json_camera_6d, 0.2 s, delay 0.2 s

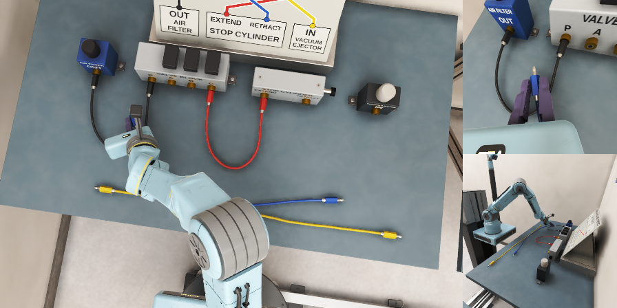R -224 -80 1053, -27 -67 69, 95 -32 5, 14. Camera 1105, 0 -14 -99
{"arm": {"position": [-0.224, -0.080, 1.053], "rotation": [-0.187, -0.671, -0.718, 0.946, -0.320, 0.053], "gripper": 0.014}}

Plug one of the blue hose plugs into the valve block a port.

{"arm": {"position": [-0.172, -0.103, 1.070], "rotation": [-0.021, -0.700, -0.714, 0.999, -0.045, 0.015], "gripper": 0.000}}
